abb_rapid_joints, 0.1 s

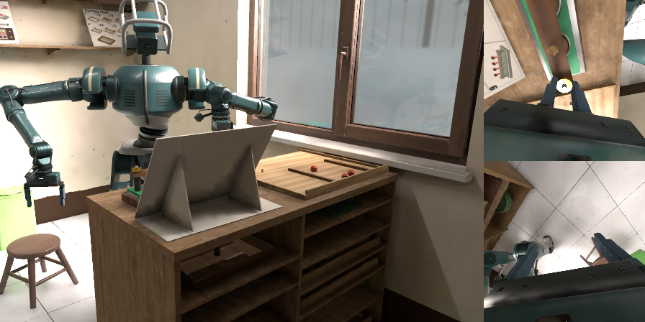R joints 51 83 -94 118 -118 56 -136, 281 -380 683, 0 0 -100, 0 -100 0, 110. L joints 59 61 -51 118 -98 106 -33, 395 285 904, 0 0 -100, -99 -11 0, 27. Torso joints 331. Base. Camera 1866 144 1244, -96 14 -25, 15 99 2
T_ROB_R: MoveAbsJ [50.7,83.1,-93.9,117.7,-117.7,55.5,-136.4], vmax, fine, tool0;
T_ROB_R: g_MoveTo 110.0;
T_ROB_L: MoveAbsJ [58.7,61.5,-51.3,117.8,-98.3,105.8,-33.2], vmax, fine, tool0;
T_ROB_L: g_MoveTo 26.9;
Set_torso [331.2];
Set_base [0.0,0.0,0.0];

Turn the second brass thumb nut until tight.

T_ROB_L: g_MoveTo 44.9;
